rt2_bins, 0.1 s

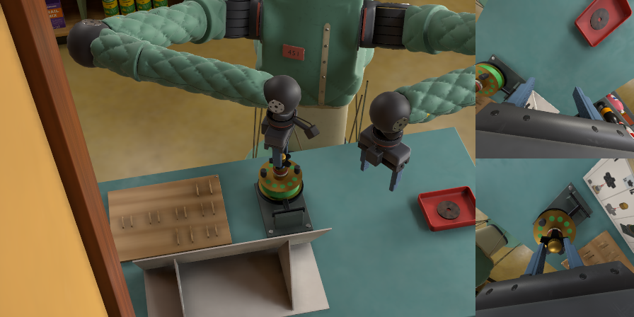R 623 -27 165, 0 0 -100, 98 -21 0, 36. L 689 213 203, 0 0 -100, 61 79 0, 75. Camera 1808 104 1514, -65 -13 -75, -16 99 -4

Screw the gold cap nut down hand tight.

0 127 128 127 129 128 167 172 128 128 128 128 128 128 80
